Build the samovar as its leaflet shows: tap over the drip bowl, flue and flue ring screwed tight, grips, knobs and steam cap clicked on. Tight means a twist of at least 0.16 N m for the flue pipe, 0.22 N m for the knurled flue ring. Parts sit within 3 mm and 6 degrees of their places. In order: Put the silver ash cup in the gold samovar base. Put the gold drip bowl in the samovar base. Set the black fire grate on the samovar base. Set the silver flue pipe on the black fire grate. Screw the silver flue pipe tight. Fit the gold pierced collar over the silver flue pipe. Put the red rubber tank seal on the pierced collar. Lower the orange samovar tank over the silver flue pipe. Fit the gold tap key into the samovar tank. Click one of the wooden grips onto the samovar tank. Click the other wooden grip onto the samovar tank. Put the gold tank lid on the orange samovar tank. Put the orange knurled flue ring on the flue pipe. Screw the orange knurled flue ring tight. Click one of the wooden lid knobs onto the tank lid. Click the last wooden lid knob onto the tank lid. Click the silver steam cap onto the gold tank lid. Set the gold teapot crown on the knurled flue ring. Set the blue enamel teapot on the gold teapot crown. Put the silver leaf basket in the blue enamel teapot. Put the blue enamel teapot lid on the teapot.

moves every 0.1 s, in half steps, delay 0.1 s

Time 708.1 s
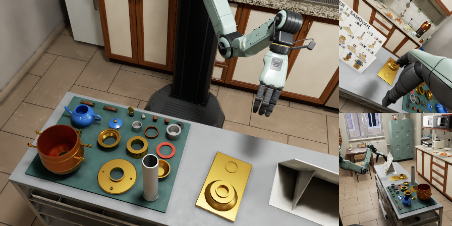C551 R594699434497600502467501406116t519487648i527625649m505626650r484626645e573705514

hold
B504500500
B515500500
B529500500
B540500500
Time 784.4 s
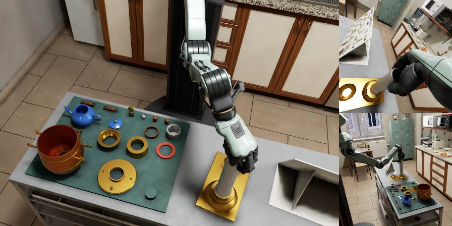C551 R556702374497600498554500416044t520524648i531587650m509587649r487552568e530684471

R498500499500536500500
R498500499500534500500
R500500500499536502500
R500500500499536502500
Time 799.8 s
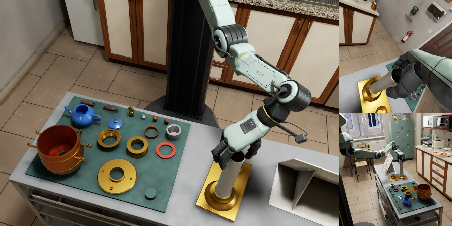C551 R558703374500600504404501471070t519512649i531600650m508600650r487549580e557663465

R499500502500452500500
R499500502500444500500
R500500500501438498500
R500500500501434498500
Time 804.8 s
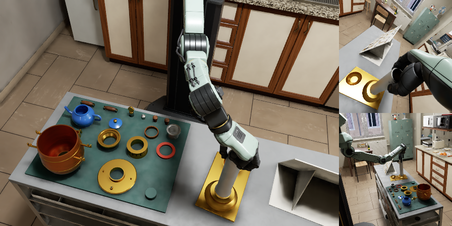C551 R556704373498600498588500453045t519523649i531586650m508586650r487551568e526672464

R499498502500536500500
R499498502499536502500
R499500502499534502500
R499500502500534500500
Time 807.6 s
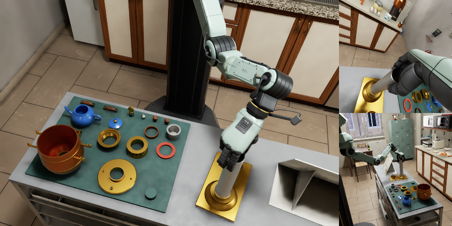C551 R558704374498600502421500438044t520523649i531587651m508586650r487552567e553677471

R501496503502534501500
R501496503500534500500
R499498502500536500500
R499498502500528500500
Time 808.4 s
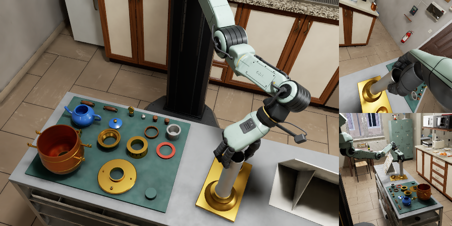C551 R558704374499600503404500473044t520523649i531586651m508586650r487552567e557664466

hold
Rt500507499i499495499m500496499
Rt500501500i500499500m500499500
Rt500499500i500501500m500501500
hold
R499498502t500499500i500501500m500501500
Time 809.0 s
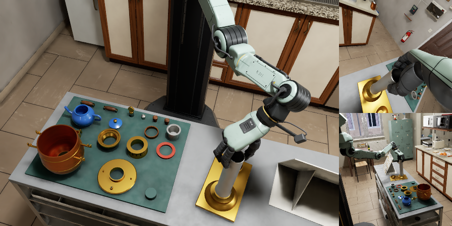C551 R558703374500600503404501473047t520522649i531588651m508588650r487552567e557663465

Rt500499500
Rt500496500i500503500m500504500
Rt500493500i499509499m500508500r500498505
Rt500491500i499511499m500510499r500497507
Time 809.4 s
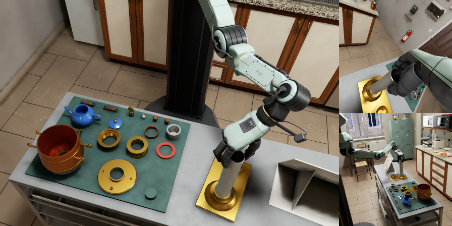C551 R558703374500600503404501473055t520518649i531593651m508592650r487551568e557663465

R500500500t500492500m500509499r500498509
Rt500496500r500499507
Rr500500505
hold
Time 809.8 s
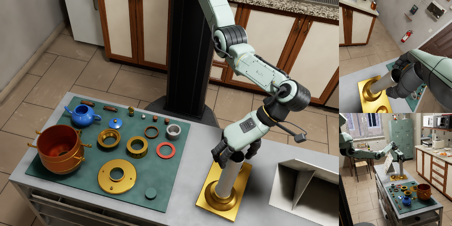C551 R558703374500600503404501473071t519511649i530601650m508601649r487548578e557663465

hold
R500500500500494500500
R500500500500480500500
R500500500500466500500
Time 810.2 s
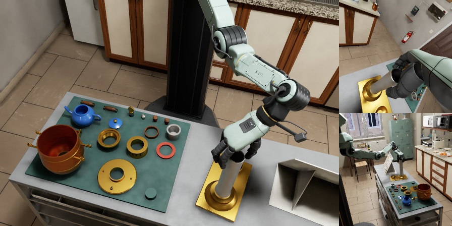C551 R558703374500600503406501466071t519511649i530601650m508601649r487549579e557666467

R500500500500454500500
R498500499500444500500
R498500499499438502500
R500500500500436500500
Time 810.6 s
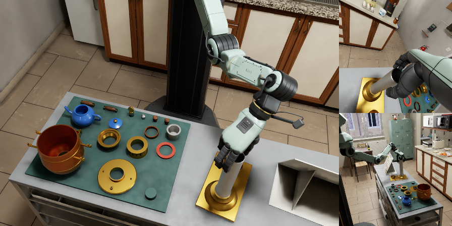C551 R558703374498600503423501436071t519511649i530601650m508601649r487549579e553676471

R500500500500434500500
R500500500498432499500
R500502500499432497500
R497502501501434498500
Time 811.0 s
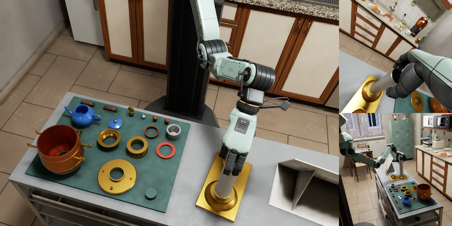C551 R557703374496600501472500404071t519511649i530601650m508601649r487549579e544688476

R497500501501434498500
R500500500501432498500
R500500500501432498500
R498500499501434498500
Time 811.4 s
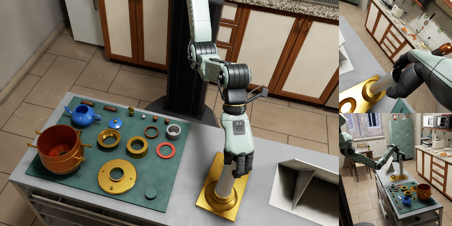C551 R556703374496600499524500403071t519511649i530601650m508601649r487549579e536688475

R498500499501434498500
R500500500501432498500
R502498501501432498500
R502498501501434498500
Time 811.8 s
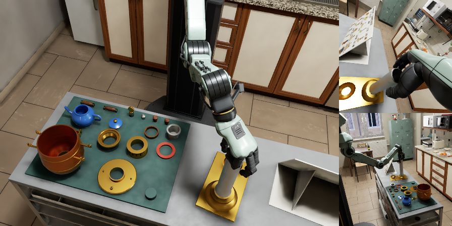C551 R556703373496600497569500428071t519511649i530601650m508601649r487549579e529682470

R500500500503436499500
R500500500503438499500
R497500501501448498500
R499500502501462498500
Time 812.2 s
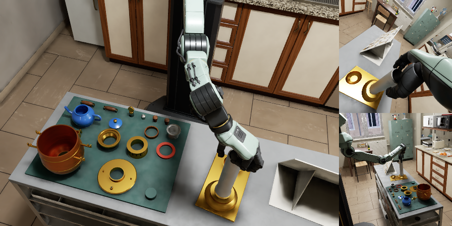C551 R556703373498600496592500462071t519511649i530601650m508601649r487549579e527671463

R501498503500478500500
hold
hold
Rt500501500i500499500m500499500
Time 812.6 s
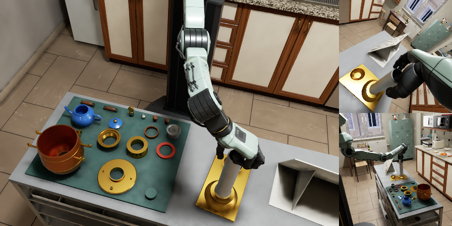C551 R556703373499600496597500475071t519511649i530601650m508601649r487549579e526663460

Rt500505500i500495500m500496500
Rm500495500
Rt500505500i500495500m500495500
Rt500504500i500495500m500495500
Rt500504500i500495500m500495500
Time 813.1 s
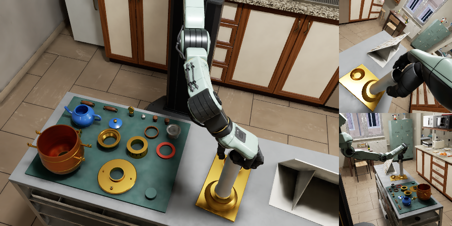C551 R556703373499600496597500475060t520516649i530595650m508596650r487549579e526663460

Rt500504500i500495500m500496500
Rt500504500i500495500m500496500
Rt500504500i500495500m500496500
Rt500504500i500495500m500496500
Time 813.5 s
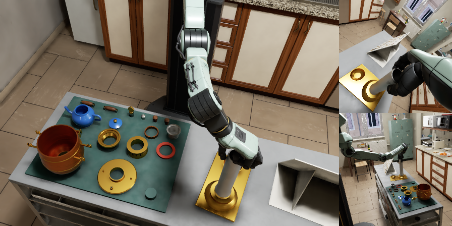C551 R556703373499600496597500475050t520521649i530588650m508590649r487549579e526663460

Rt500499500i500499500m500496500
Ri500501500m501496500
Rt500503500i500499500m501500500
Rt500509499i500496499m500498499r500500498
Rt501514498i500493499m500496499r500500496
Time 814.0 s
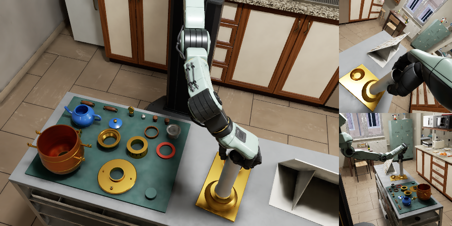C551 R556703373499600496597500475047t520522649i531587650m508587650r487549579e526663460

Rt501514498m500494499
R500500500i499493499m500493498r500500497
Rt501513498i499492499r500500497
Rr500500497
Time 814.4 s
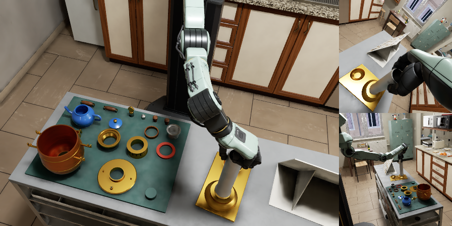C551 R556703373499600496597500475045t520523649i531586650m508586650r487549575e526663460

Ri499493499r500501497
Rr500501497
hold
R500500500500506500500r500501497
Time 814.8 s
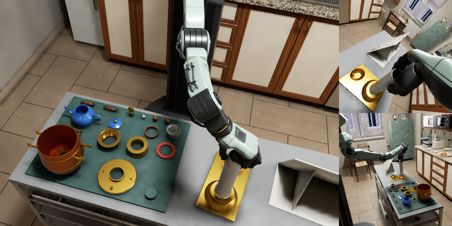C551 R556703373499600496597500475045t520523649i531586650m508586649r487550571e526663460

R500500500500514500500
R500500500500524500500
R500500500500532500500r500501499
R500500500500534500500
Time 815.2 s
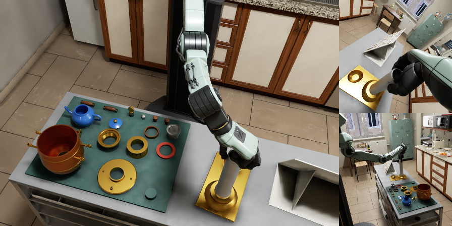C551 R556703373498600496591500459045t519523649i531586650m508586649r487551568e526671463

R500500500500536500500
R498498499500536500500
R498498499500536500500
R498500499500536500500
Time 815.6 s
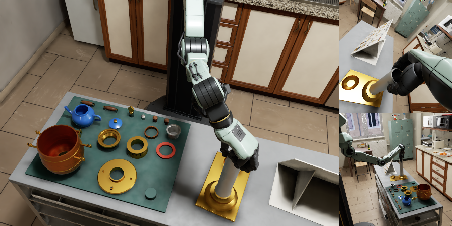C551 R556703373498600497576500435045t520523649i531586650m508586649r487551568e528679468

R498498499500536500500
R499498502499534502500
R499500502499534502500
R498500499500536500500
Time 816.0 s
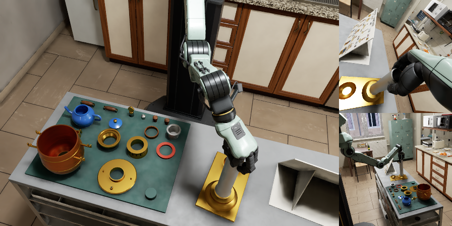C551 R556703374497600498559500419045t520523649i531586650m508586649r487551568e530683471

R499500502500536500500
R499500502499536502500
R499500502499536502500
R499500502502534501500
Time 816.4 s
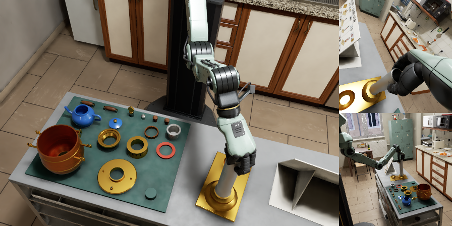C551 R556703374496600498533500406045t520523649i531586650m508586649r487551568e534687474

R499498502502534501500
R499498502500536500500
R499500502499536502500
R499500502499536502500
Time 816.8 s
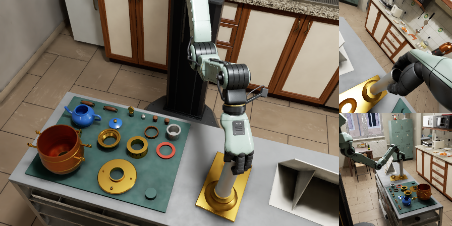C551 R556703374497600500507500400045t520523649i531586650m508586649r487551568e538689476

R501500503502536501500
R499498502502534501500
R499498502499534502500
R499498502499536502500
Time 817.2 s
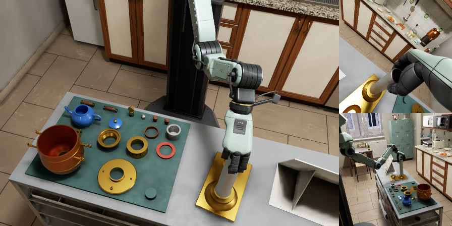C551 R557703374496600501476500403045t520523649i531586650m508586649r487551568e543688477

R499498502502536501500
R499500502502536501500
R499500502500536500500
R501498503500534500500
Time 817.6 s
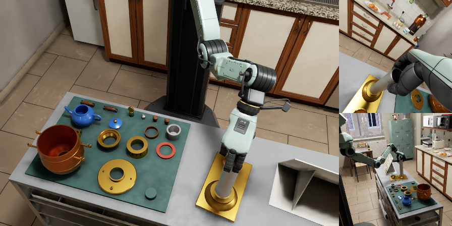C551 R557703374497600502453500412045t520523649i531586650m508586649r487551568e547686476

R501498503502534501500
R499498502502536501500
R499498502499536502500
R499498502499536502500
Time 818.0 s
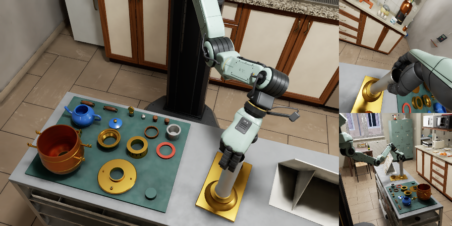C551 R557703374498600503430500428045t520523649i531586650m508586649r487551568e551681473

R499498502502536501500
R499498502502534501500
R499498502500534500500
R500498500500536500500
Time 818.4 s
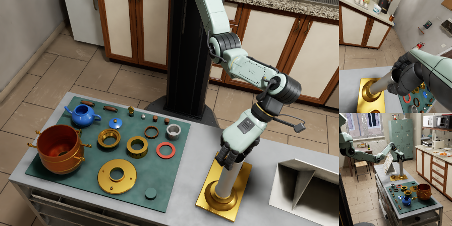C551 R558703374498600504414500450045t520523649i531586650m508586649r487551568e555674470

R502498501500536500500
R502498501500526500500
R501498503500516500500
hold
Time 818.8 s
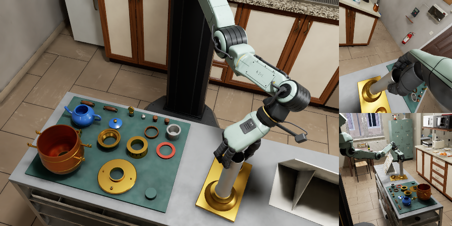C551 R558703374499600504404500471045t520523649i531586650m508586649r487551568e557664466

hold
Rt501511498m500495499
Rt500505500i500497500m500498500
Rt500499500i500501500m500501500
hold
Rt500499500i500501500
R500500500t500499500m500501500
Rt500498500i500502500m500502500
Rt500495500i499507500m500506500r500499502
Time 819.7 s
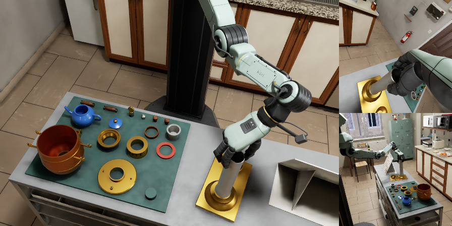C551 R558703374499600504404500473049t520521649i531589651m508589650r487551568e557662465

Rt500492500i499510499m500509500r500498506
Rt500491500i500510499m500510500r500497508
Rt500494500r500498508
Ri500502500r500499506
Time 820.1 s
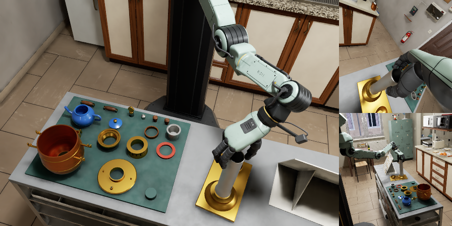C551 R558703374499600504404500473069t520512649i531601650m508600650r487548576e557662465

hold
hold
hold
R500500500501490498500
R500500500501474498500
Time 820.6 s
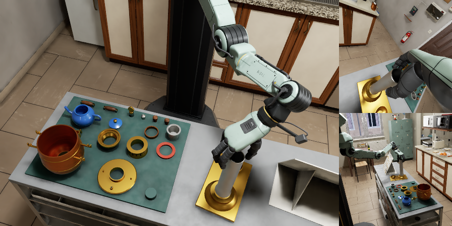C551 R558703374499600504404500471071t520511649i531601650m508601650r487548579e557664466

R499500502500460500500
R499500502500450500500
R500500500500442500500
R498500499500436500500
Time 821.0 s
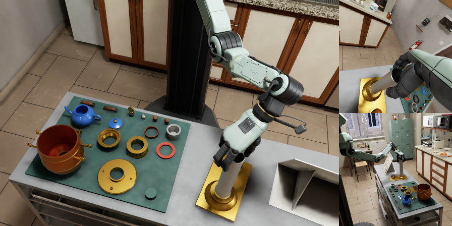C551 R558703374498600504416501446071t520511649i531601650m508601650r487548579e555674470

R498500499500434500500
R498500499500434500500
R500500500501434498500
R499500502501434498500
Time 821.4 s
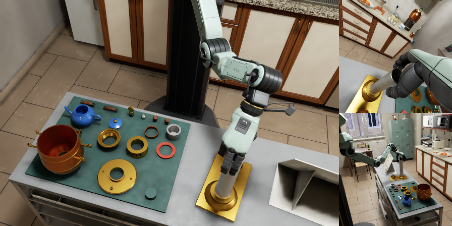C551 R557703374496600503452501412071t520511649i531601650m508601650r487548579e548685475

R499502502501432498500
R500502500501432498500
R498500499501432498500
R498500499501434496500
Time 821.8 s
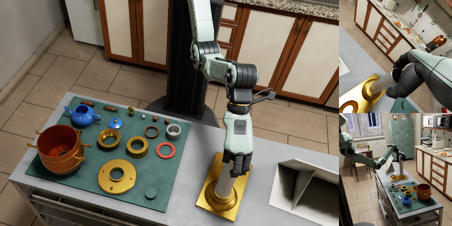C551 R556703374494600501509501400071t520511649i531601650m508601650r487548579e537688475

R498500499501434496500
R500498500501432498500
R500498500501432498500
R498498499501434496500
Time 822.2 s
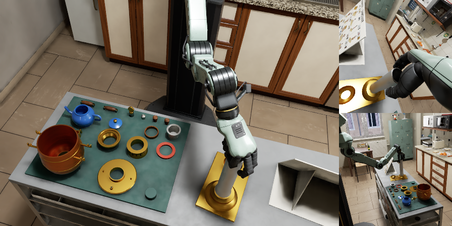C551 R556703374495600498552501415071t520511649i531601650m508601650r487548579e532685472

R498500499503434497500
R498500499503436499500
R499498502501442498500
R501498503501454498500
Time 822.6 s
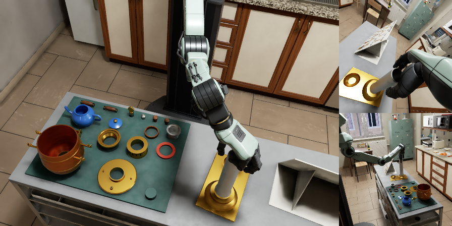C551 R555703373496600497587502451071t520511649i531601650m508601650r487548579e527673464

R501500503501468498500
R500500500501484498500
hold
R500498500
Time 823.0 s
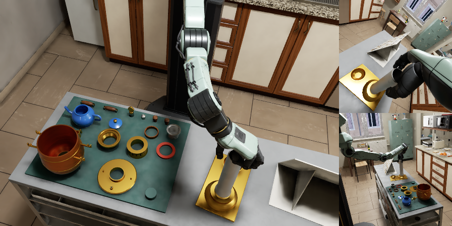C551 R555703373498600497597501475071t520511649i531601650m508601650r487548579e526663460

Rt500503500i500497500m500498500
Rt500505500i500495500m500495500
Ri500495500
Rt500504500i500495500m500495500
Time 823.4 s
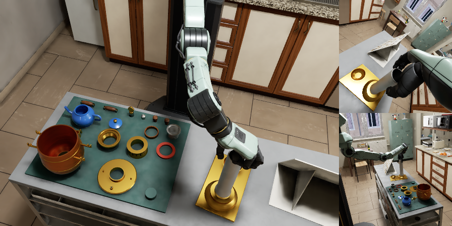C551 R555703373499600497597501475063t520515649i531596650m508597650r487548579e526662460

Rt500504500i500495500m500495500
Ri500495500m500495500
Rt500504500i500495500m500495500
Rt500504500i500495500m500495500
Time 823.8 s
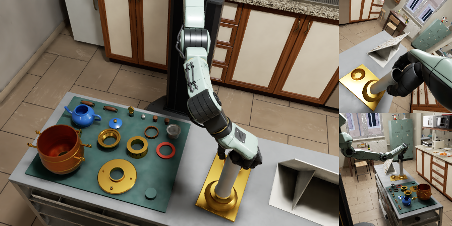C551 R555703373499600497597501475053t520519649i531590650m508591650r487548579e526662460

Rt500504500i500495500m500495500
Rt500504500i500501500m500495500
Rt499500500i500501500m500501500
Rt500504499i500498499m500498499
Rt500509498i500494499m500496498r500501497
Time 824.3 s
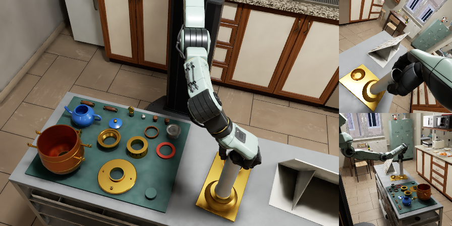C551 R556703373499600497597501475048t520522649i531589650m508588650r487548579e526662460

Rt501513498i499493499m500493498r500500496
hold
Ri499493499m499493498r500500497
Rt501512498r500500497
